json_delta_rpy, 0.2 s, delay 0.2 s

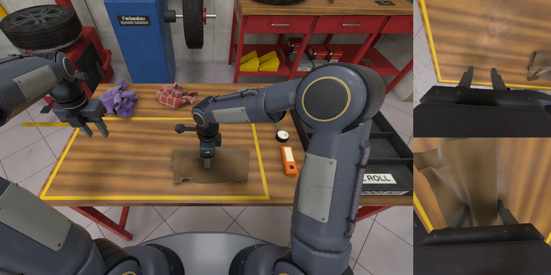R 429 -1 17, 0 0 -100, 100 0 0, 73. L 425 341 152, 0 0 -100, 0 -100 0, 40. Base. Head 0 52. Camera 48 1 616, 61 0 -79, 0 -100 0

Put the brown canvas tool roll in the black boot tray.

{"right": {"position": {"x": 0.2, "y": 0.3, "z": 0.5}, "rotation": {"roll": -0.1, "pitch": 0.1, "yaw": 0.0}, "grip": 0.57}}
